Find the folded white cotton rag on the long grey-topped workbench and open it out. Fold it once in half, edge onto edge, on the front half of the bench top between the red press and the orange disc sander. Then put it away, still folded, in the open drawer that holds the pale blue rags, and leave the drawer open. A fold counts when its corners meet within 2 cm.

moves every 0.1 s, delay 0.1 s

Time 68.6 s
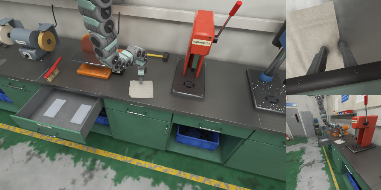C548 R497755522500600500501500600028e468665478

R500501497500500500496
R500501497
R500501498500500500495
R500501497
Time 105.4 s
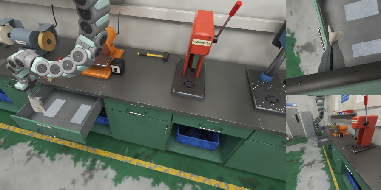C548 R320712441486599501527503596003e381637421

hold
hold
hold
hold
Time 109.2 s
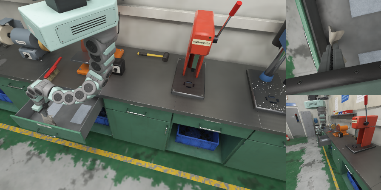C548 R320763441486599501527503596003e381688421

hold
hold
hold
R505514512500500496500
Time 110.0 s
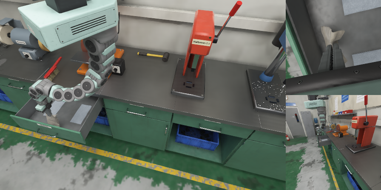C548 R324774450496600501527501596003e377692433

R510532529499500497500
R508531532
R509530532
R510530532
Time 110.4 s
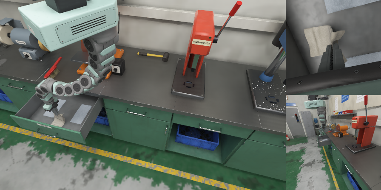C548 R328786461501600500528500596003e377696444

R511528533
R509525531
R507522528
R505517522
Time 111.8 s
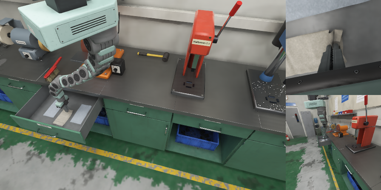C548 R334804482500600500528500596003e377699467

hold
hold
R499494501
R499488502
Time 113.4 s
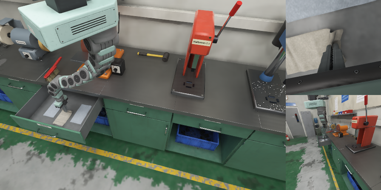C548 R333802480500600500527500596003e377698465

R500506494
hold
hold
hold
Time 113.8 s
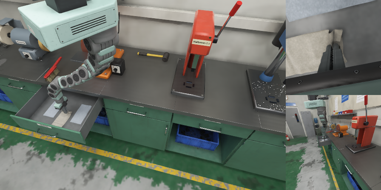C548 R333804479500600500527500596003e376698466

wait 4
R500501500
R500502500
hold
hold
R501501499500500500538
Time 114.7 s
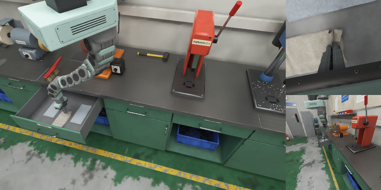C548 R333804479500600500527500596003e376698466

hold
hold
hold
hold
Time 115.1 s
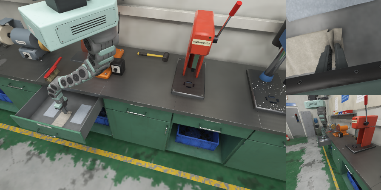C548 R333804478500600500527500596014e376698466

hold
hold
hold
hold
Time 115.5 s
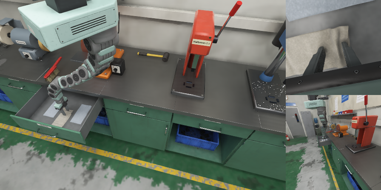C548 R333804478500600500527500596041e376698466

hold
hold
hold
R500499500
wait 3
R499488500500500500509
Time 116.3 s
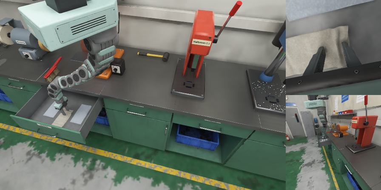C548 R333804478500600500527500596041e376698465

R499475498500500500524
R501465493501500502500
R501460490501500503539e510491458
R502457485501500504500e507481454
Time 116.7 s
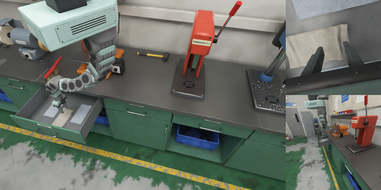C548 R333790475497600500527501596056e381698451

R499454483502500506539e507479451
R501456478502501507500e509480450
R502457478502501507536
R502457480503500506500
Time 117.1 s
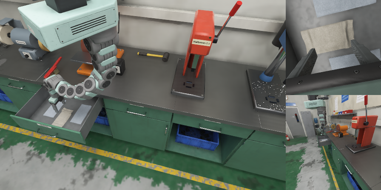C548 R333773469487599502527502596088e384691435

R503458481503500505500
R503471486502500504500e508489477
R501488493e505499491
hold
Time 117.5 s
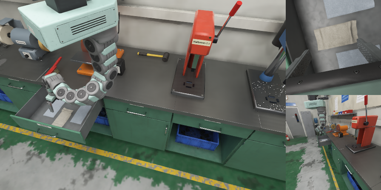C548 R335759462479598505527501596110e389684420

R499500500500500499500
hold
R500499501
hold
R500498502
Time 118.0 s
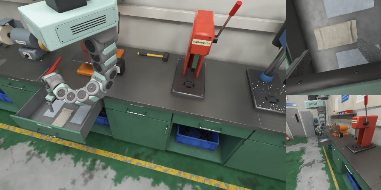C548 R335759462480598505527501596110e389684420

hold
hold
hold
hold
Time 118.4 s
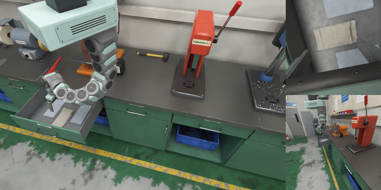C548 R335758462480598505527501596110e389684421

hold
hold
hold
hold
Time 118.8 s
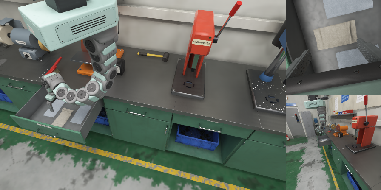C548 R335758462480598505527501596110e389684421

hold
hold
hold
hold
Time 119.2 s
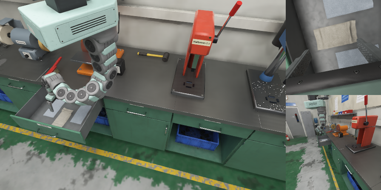C548 R335758462480598505527501596110e389684421

done
